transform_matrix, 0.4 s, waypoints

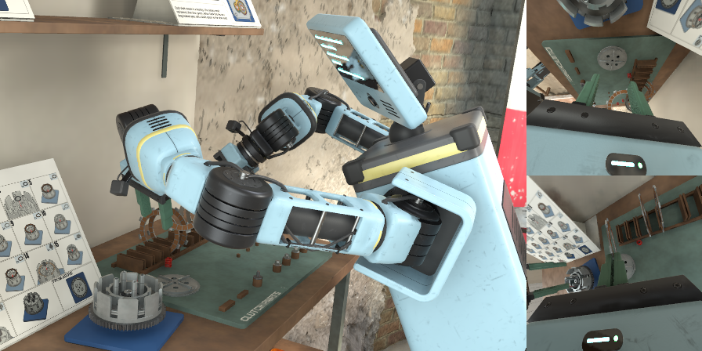R 520 63 210, 68 23 -70, -7 -93 -37, 2. L 538 237 194, 4 -43 -90, 94 -30 18, 51. Base. Camera -59 1377 602, 31 -92 -24, -94 -34 9
right matrix: 0.733 -0.069 0.677 0.520 -0.299 -0.926 0.229 0.063 0.611 -0.370 -0.700 0.210; gripper: 0.002
left matrix: 0.352 0.935 0.036 0.538 0.850 -0.304 -0.430 0.237 -0.392 0.182 -0.902 0.194; gripper: 0.051
base: 0.000 0.000 0.000

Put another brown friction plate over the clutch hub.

right matrix: 0.760 -0.056 0.648 0.508 -0.426 -0.795 0.431 0.075 0.491 -0.604 -0.628 0.206; gripper: 0.000
left matrix: 0.526 0.851 -0.007 0.540 0.690 -0.431 -0.582 0.193 -0.498 0.301 -0.813 0.213
